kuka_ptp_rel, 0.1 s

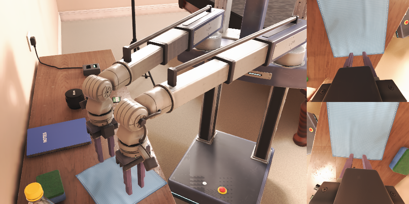R joints 5 145 160 0 -90 -72, 753 -226 44, 0 0 -100, 93 -38 0, 28. L joints -18 186 216 0 -90 -94, 812 -84 44, 0 0 -100, -92 38 0, 29. Torso joints 593. Camera 1232 209 643, -73 -41 -54, -49 87 0

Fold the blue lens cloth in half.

SET_torso({t1 -2.7})
